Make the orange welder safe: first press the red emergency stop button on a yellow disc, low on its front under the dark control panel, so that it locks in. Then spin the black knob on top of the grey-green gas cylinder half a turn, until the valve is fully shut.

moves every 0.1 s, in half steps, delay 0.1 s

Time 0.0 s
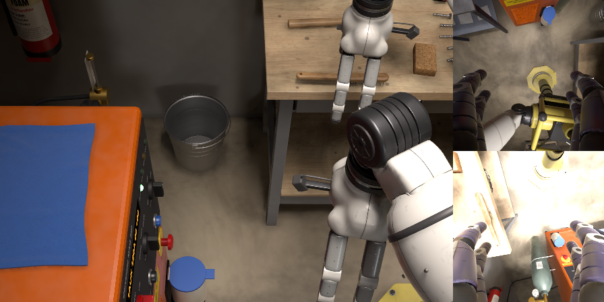C554 R579767501500600500481500402202t529383735i529616735m471616735r471384735e648738579 L555740373500600500519500598202t529617735i529383734m471383734r471617734e611704281

hold
R502494500 L502494500
R502482500e504482498 L502482500e504484500
R502464498e506464498 L504466500e504466498
R502450498e508452495 L504450500e502454500
R502444500e505452494 L502446500e500454504
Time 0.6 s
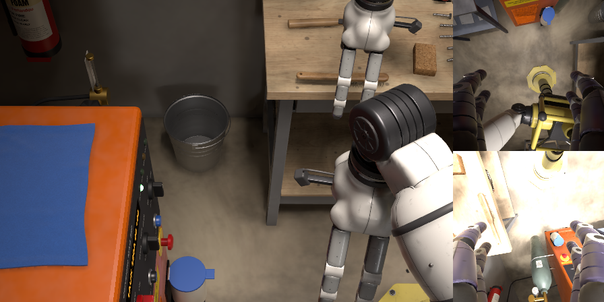C554 R579761501500600500481500402202t529383735i529616735m471616735r471384735e648734578 L556734373500600500519500598202t529617735i529383734m471383734r471617734e612701282

R498452502e506454496 L496452500e500456502
R500458500e504458498 L498458500e500458500
R500460500e504458498 L500460500e500460498
R498458500e504458498 L500458500e500458500
R498458500e504458498 L498458500e500458500
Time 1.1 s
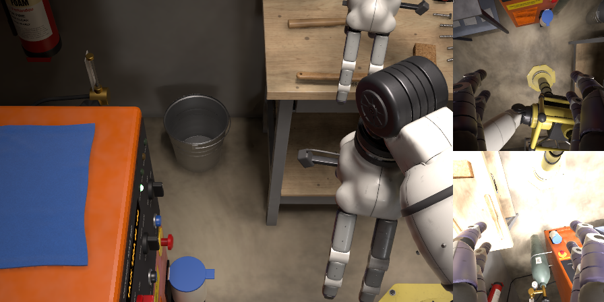C554 R579749501500600500481500402202t529383735i529616735m471616735r471384735e649722577 L556721373500600500519500598202t529617735i529383734m471383734r471617734e612689282

R498464500e502460500 L498462500e498460498
R498476500e502466504 L498476500e498464494
Le500478494
L498500500
hold
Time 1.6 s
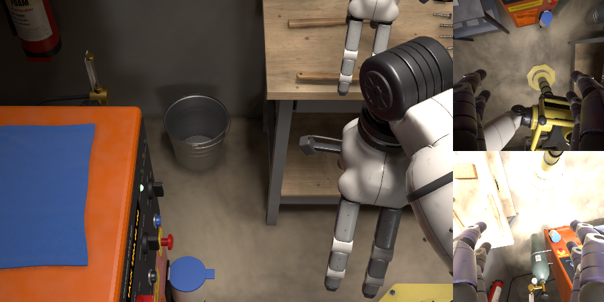C554 R579742501500600500481500402202t529383735i529616735m471616735r471384735e650713577 L556715373500600500519500598202t529617735i529383734m471383734r471617734e611679282

hold
hold
R487518491500498502500t500506500i500494500m500494500r500506500e512484495
R468540481500498506500t500512500i500488500m500488500r500512500e521470490
R455560472501498508500t500511500i500489500m500489500r500511500e525462482 L500500500
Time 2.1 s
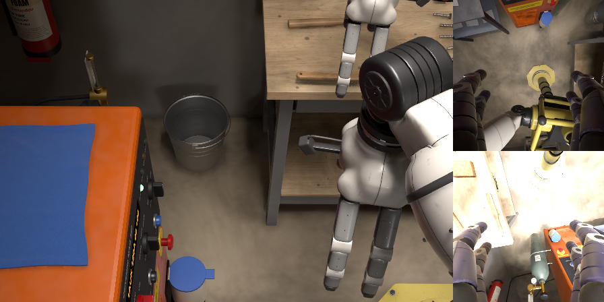C554 R577745500499600500482500402200t529387735i529613735m471613735r471387735e651712577 L555715373500600500519500598202t529617735i529383734m471383734r471617734e611680282

R447570466501496510500t500509500i500489500m500489500r500511500e528454474
R443578463499496512500t500506500i500489500m500489500r500511500e514468477
R439580461499496516500t500505500i500489500m500489500r500511500e491494487
R437584461499496516500t500506500i500490500m500489500r500511500e475516494
R438586459499496516500t500507500i500489500m500489500r500511500
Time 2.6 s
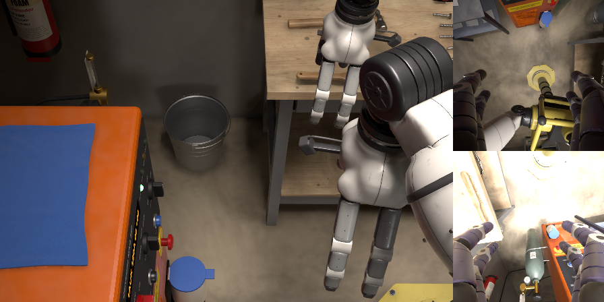C554 R561765490492600502485501401168t529401735i529594735m471594735r471406735e652704570 L555715373500600500519500598202t529617735i529383734m471383734r471617734e611679282

R438584459497496516500t500508500i500489500m500489500r500511500
R441582461497496516500t500508500i500489500m500489500r500511500
R439584461499496514500t500508500i500489500m500489500r500511500
R436586459499496514500t500509500i500489500m500489500r500511500
R438584459499494514500t500509500i500489500m500489500r500511500
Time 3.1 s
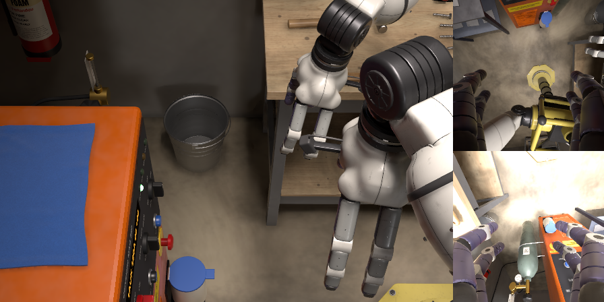C554 R544788480482598502488500401138t529414735i529577735m471577735r471423735e641711565 L555715373500600500519500598202t529617735i529383734m471383734r471617734e612680282

R438584459499494516500t500509500i500489500m500489500r500511500
R438586459497496516500t500510500i500489500m500488500r500512500
R438584459497496514500t500510500i500488500m500488500r500512500
R439586461499494514500t500510500i500488500m500488500r500512500
R438586459499494516500t500511500i500488500m500489500r500511500e462530473
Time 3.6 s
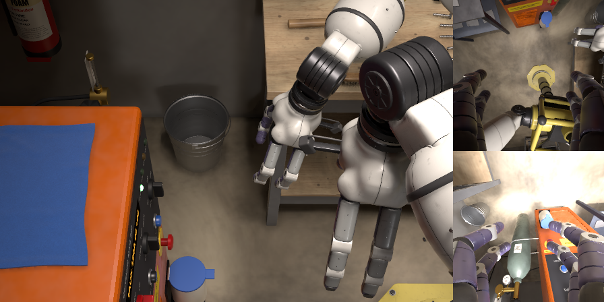C554 R527810470473596502492500400106t529429735i529560735m471560735r471440735e628719558 L555715373500600500519500598202t529617735i529383734m471383734r471617734e611680282

R438586459499496516500t500511500i500495500m500495500r500505500
R440584459499496516500t500512500i500496500m500496500r500504500
R438584459499494516500t500505500m500499500r500501500
R439584461499494516500t500504499i500490498m500490498r500510498
R443580463499496514500t500505500i500499500m500499500r500501500e460554473
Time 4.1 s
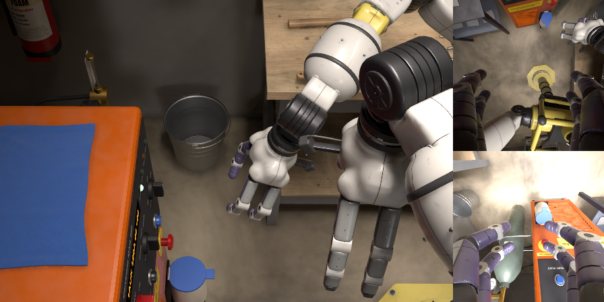C554 R510832459463593502496500400082t529444735i529552735m471552735r471448735e616729548 L555715373500600500519500598202t529617735i529383734m471383734r471617734e612679282

R447574464499496514500t500508498i500492498m500491498r500509498e464554477
R457558471499496512500t500503500i500504501m500504501r500496501
R470542480499498510500
R483522487i500505501
R494508497498498504500
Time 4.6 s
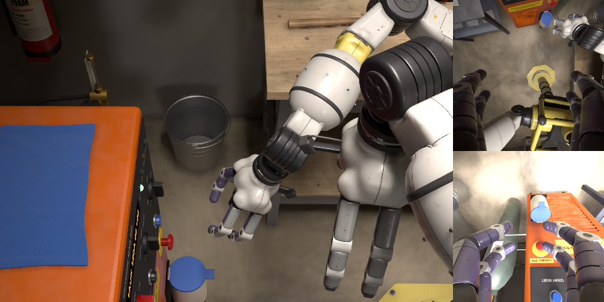C554 R499848452456590501498501400075t529449734i529550735m471549735r471451735e606741540 L555715373500600500519500598202t529617735i529383734m471383734r471617734e611679282

hold
hold
R486516499
R470532499
R454548500
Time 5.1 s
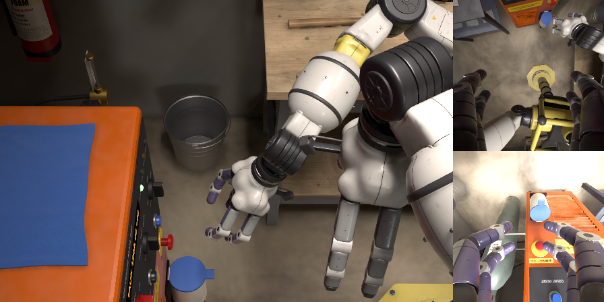C554 R496850452455589500499500400076t529449734i529551735m471550735r471450735e606743540 L556715373500600500519500598202t529617735i529383734m471383734r471617734e611679282

R444550501
R440548501
R436544503
R444532501
R454520502
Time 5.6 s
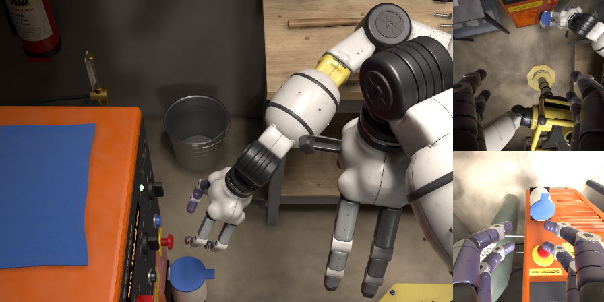C554 R481863452457590500499500400076t529449734i529551735m471550735r471450735e599756533 L555715373500600500519500598202t529617735i529383734m471383734r471617734e612679282

R462506499
R468502501
R472498500
R474498500m500501500
R478498500
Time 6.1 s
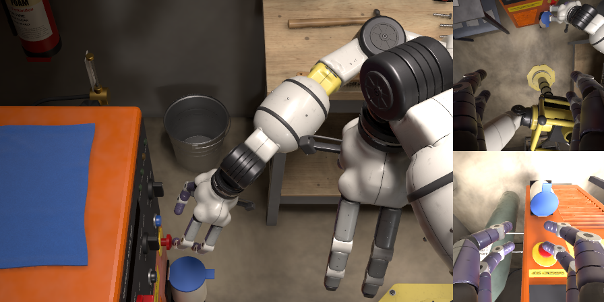C554 R473864452456590500500500400077t529449734i529551735m471550735r471450735e596762528 L555715373500600500519500598202t529617735i529383734m471383734r471617734e611679282

R482500501
Rm500504501
R488498505m500505502 L498500500
R509494507e506478505
R535488511500506504500m500506502
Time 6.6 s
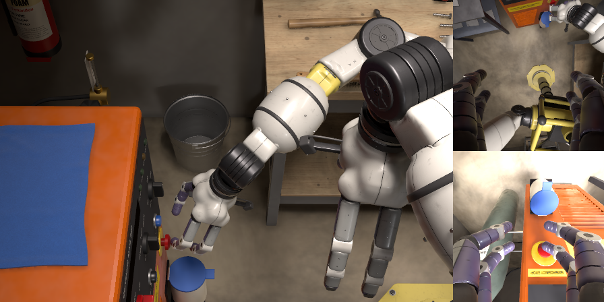C554 R472865452455589499502500400077t529449734i529551735m471549734r471450735e596763528 L555715373500600500519500598202t529617735i529383734m471383734r471617734e611680282

R564478521500504506500m500503501
R571464538501500508500m500499500
R559446559501496510500
R540436573503494510500 L500500500
R521428579503494512500
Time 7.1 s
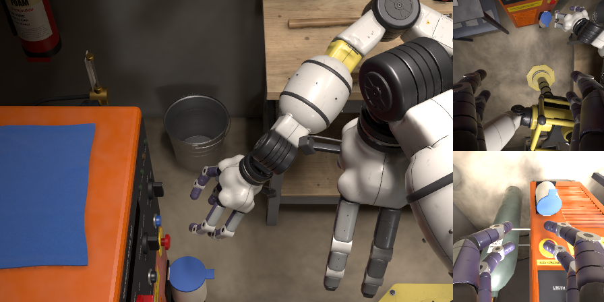C554 R486855462446584500502501400077t529449734i529551735m471552735r471450735e604749543 L555715373500600501519499598202t529617735i529383734m471383734r471617734e611680282

R504424578503494512500e552456572
R492422575501494514500e549462562
R484418572501494516500e549468558
R479418564503494516500e546472550
R473412558503494516500e542476543
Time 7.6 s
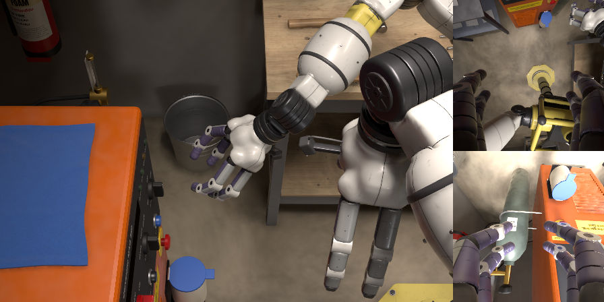C554 R485834481434575498508504400077t529449734i529551735m471551735r471450735e618738562 L555715373500600500519500598202t529617735i529383734m471383734r471617734e611680281

R470414549501494516500e535482535
R462412547501494518500e533482531
R457412542502494520500e526486524
R453412536502494520500e522490520
R449416532502494520500e515494513
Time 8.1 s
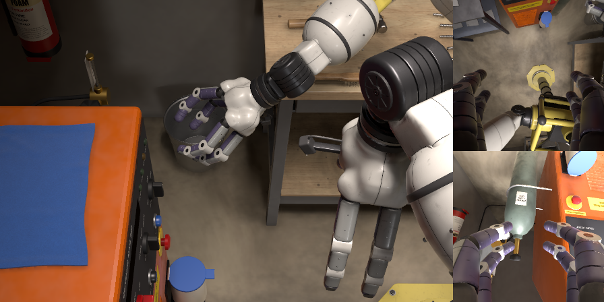C554 R475810494423564495513508401077t529449734i529551735m471551735r471450735e628733571 L555715373500600500519500598202t529617735i529383734m471383734r471617734e612679282

R440416529502494520500e507498507
R434424526501494518500e498506502
R426430524500494518500e490510495
R417444521500494518500e479518486
R409454518500496518500e468524477
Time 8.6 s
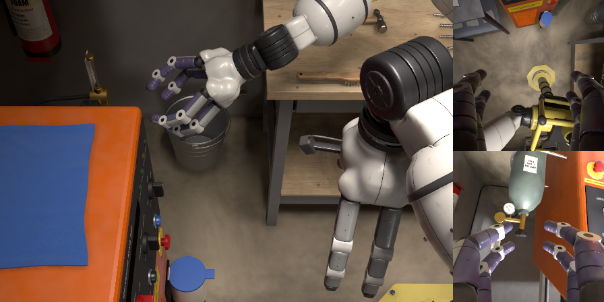C554 R457788501415552490518511402077t529449734i529551735m471551735r471450735e628732572 L555715373500600500519500598202t529617735i529383734m471383734r471617734e612679282

R399468514501496518500e457534465
R399482510501498514500e448542456
R398498506501500512500e443548447
R408506502499500510500e445546444
R426512500
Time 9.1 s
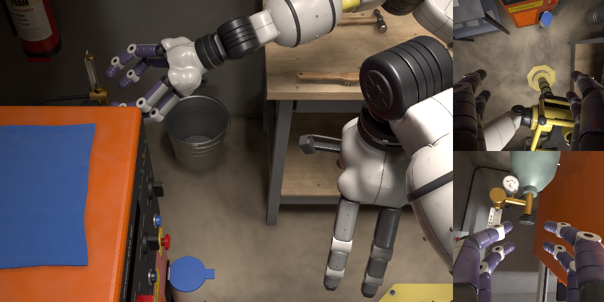C554 R431782503412545486522513403077t529449734i529551735m471551735r471450735e616741561 L555715373500600500519500598202t529617735i529383734m471383734r471617734e612679282

R444510501
R470508499
hold
hold
hold
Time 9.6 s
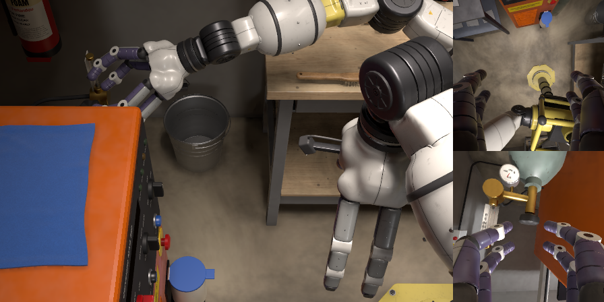C554 R421783503410542486521513403077t529449734i529551735m471551735r471450735e608749552 L555715373500600500519500598202t529617735i529383734m471383734r471617734e612679282

hold
hold
R486506497
R469512495
R455520490
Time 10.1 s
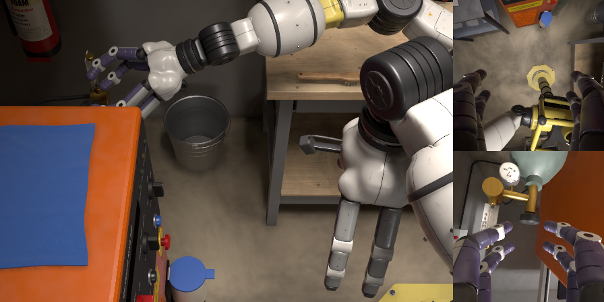C554 R419784503410542487521514403077t529449734i529551735m471551735r471450735e608750551 L556714373500600500519500598202t529617735i529383734m471383734r471617734e611679282

R451520490500500502500
R459518493
R470514497
R482506498
hold
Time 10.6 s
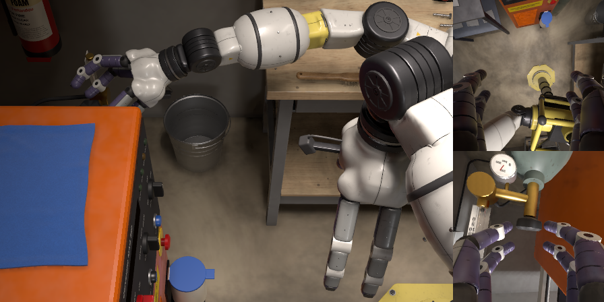C554 R409789501411542486522513403077t529449734i529551735m471551735r471450735e600760539 L555715373500600500519500598202t529617735i529383734m471383734r471617734e612679282

hold
R500500502
hold
hold
Rt500512500i500488500m500487500r500512500
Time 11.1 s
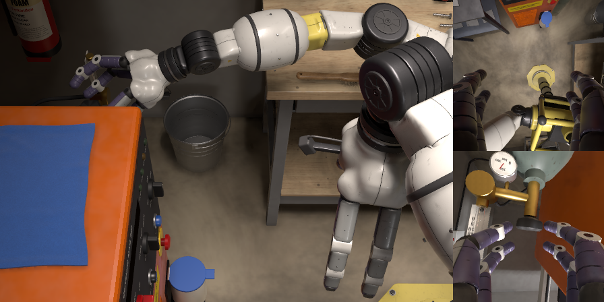C554 R409789501410542487521514403077t529449734i529551735m471551735r471450735e599761538 L555715373500600500519500598202t529617735i529383734m471383734r471617734e612679282

R500500500
Rt500512500i500488500m500487500r500513500
Rt500502499i500495498m500496498r500504498
Rt500510497i500483495m500487496r500513496
Rt500518494i500471491m500477492r500523492
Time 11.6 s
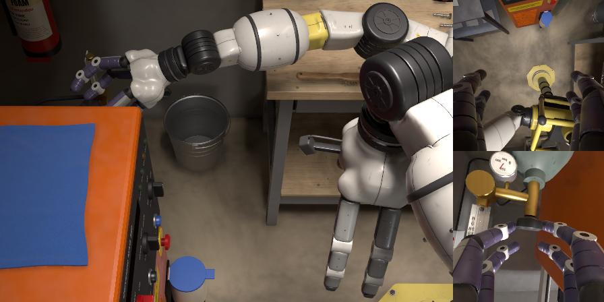C554 R409789501410542487521514403061t529458735i529544735m471537734r471463734e599761538 L555715373500600500519500598202t529617735i529383734m471383734r471617734e612679282

R500500500500504502500t500522493i500468489m500475491r500525491
R500500500498510504500t500524493i500465489m500480493r500519493
R502500500499516506500t500525493m500490497r500509497
R502500500499520506500m500497500r500503500
R504502498497524508500e499478482
